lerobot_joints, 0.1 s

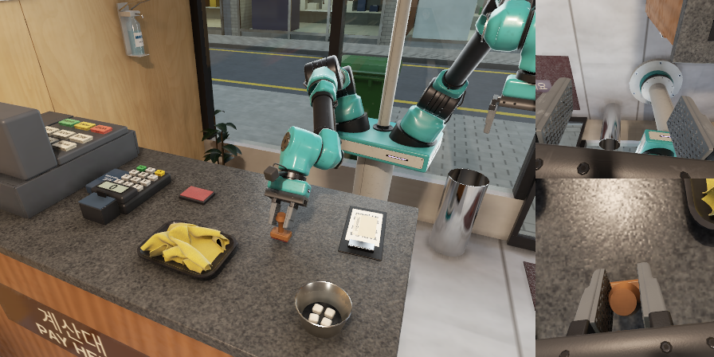R joints -20 74 47 -45 32 36, 930 48 921, 63 11 -77, 18 -98 1, 26. L joints 4 30 70 -20 79 0, 657 448 1147, 0 0 -100, 0 -100 0, 94. Camera 1500 394 1423, -72 -48 -50, -55 83 -1
{"right_j1.pos": -20.4, "right_j2.pos": 74.5, "right_j3.pos": 46.6, "right_j4.pos": -44.9, "right_j5.pos": 31.6, "right_j6.pos": 35.9, "right_grip.pos": 28, "left_j1.pos": 4.1, "left_j2.pos": 29.7, "left_j3.pos": 70.0, "left_j4.pos": -20.3, "left_j5.pos": 79.5, "left_j6.pos": -0.5, "left_grip.pos": 100}

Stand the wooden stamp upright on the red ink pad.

{"right_j1.pos": -21.0, "right_j2.pos": 73.7, "right_j3.pos": 45.3, "right_j4.pos": -42.9, "right_j5.pos": 33.4, "right_j6.pos": 33.9, "right_grip.pos": 22, "left_j1.pos": 4.1, "left_j2.pos": 29.7, "left_j3.pos": 70.0, "left_j4.pos": -20.4, "left_j5.pos": 79.5, "left_j6.pos": -0.5, "left_grip.pos": 100}
